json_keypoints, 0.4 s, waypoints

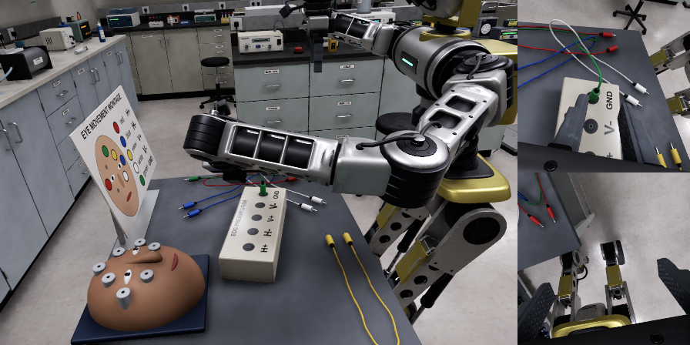R 315 -130 277, 0 0 -100, 0 -100 0, 110. L 468 237 144, -26 -71 -65, -96 24 13, 32. Base. Camera 407 880 487, 7 -88 -48, -100 -5 -5
{"right": {"points": [315.5, -130.1, 397.5, 315.6, -64.9, 277.6, 315.4, -194.9, 277.4]}, "left": {"points": [499.2, 323.0, 222.4, 442.5, 243.6, 147.8, 493.0, 231.0, 141.2]}, "base": [0.0, 0.0, 0.000]}

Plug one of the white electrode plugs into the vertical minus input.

{"right": {"points": [315.4, -130.2, 397.4, 315.4, -64.9, 277.6, 315.3, -194.9, 277.3]}, "left": {"points": [475.0, 263.3, 260.9, 414.8, 206.5, 170.2, 463.0, 211.6, 150.1]}}
